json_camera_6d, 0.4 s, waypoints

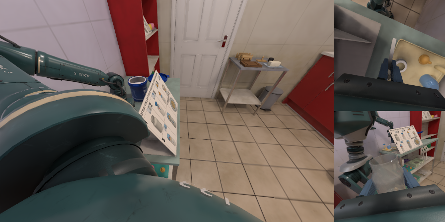R 372 404 191, -80 -33 51, 60 -55 59, 64. L -208 52 565, 2 83 56, -100 5 -3, 9. Base. Head 50 42. Camera 538, 0 -74 -67
{"right": {"position": [0.372, 0.404, 0.191], "rotation": [-0.087, -0.770, -0.632, 0.595, -0.549, 0.587], "gripper": 0.064}, "left": {"position": [-0.208, 0.052, 0.565], "rotation": [0.055, 0.561, -0.826, -0.998, 0.047, -0.035], "gripper": 0.009}, "base": [0.000, 0.000, 0.000], "head": [0.872, 0.734]}

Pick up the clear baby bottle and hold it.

{"right": {"position": [0.370, 0.404, 0.191], "rotation": [-0.080, -0.766, -0.637, 0.601, -0.547, 0.582], "gripper": 0.054}, "left": {"position": [-0.209, 0.052, 0.566], "rotation": [0.053, 0.555, -0.830, -0.998, 0.046, -0.033], "gripper": 0.006}, "base": [-0.015, 0.035, -0.070], "head": [0.859, 0.735]}
